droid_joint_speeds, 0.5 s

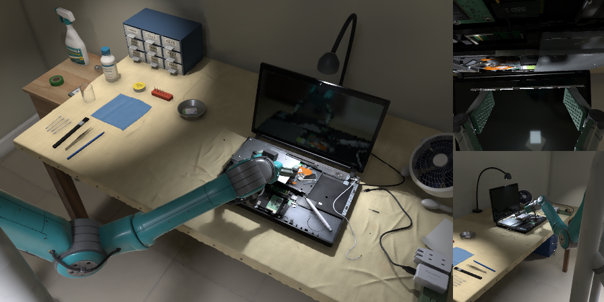R joints 42 24 86 37 -65 139, 943 -416 81, 84 -3 -54, 5 100 1, 93. Camera 226 -651 878, 61 34 -71, 49 -87 0

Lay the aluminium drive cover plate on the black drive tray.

[0.06, 0.26, -0.56, 0.12, 0.20, -0.25, 0.05]
